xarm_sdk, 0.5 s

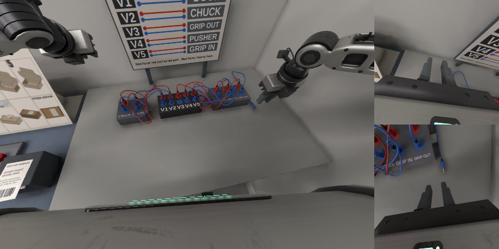R 435 -323 107, 19 0 -98, 13 -99 3, 23. L 554 300 239, 75 13 -64, 17 -98 0, 23. Base. Head -3 57. Camera 109 -4 464, 54 -3 -84, -6 -100 0
right.set_servo_cartesian([435.2, -322.9, 106.9, 178.4, -10.9, 8.0])
right.set_gripper_position(181)
left.set_servo_cartesian([554.0, 300.3, 239.2, 180.0, -49.9, 10.1])
left.set_gripper_position(175)
base.move(0.0, 0.0, 0.0)
head.move(-3.4, 57.3)

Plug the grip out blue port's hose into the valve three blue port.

right.set_servo_cartesian([480.8, -347.0, 87.0, 177.2, 11.4, 6.6])
left.set_servo_cartesian([554.2, 300.4, 239.0, 179.9, -49.9, 10.1])
base.move(-0.1, 0.0, 0.0)
head.move(-3.3, 57.2)
